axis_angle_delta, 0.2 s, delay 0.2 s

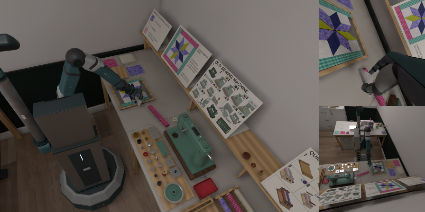R 98 -478 116, -25 -11 -96, 41 -91 -1, 19, tips 15 22 124, 15 68 126, 7 44 68. Base. Camera -883 -147 1247, 59 -30 -75, -39 -92 7

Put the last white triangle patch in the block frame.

position: 0.0 0.0 0.0; gripper: 0.5; thumb: 0.0 0.6 -0.1; index: 0.1 -0.6 -0.1; middle: 0.0 0.0 0.0
base: 9.0 0.0 -0.3
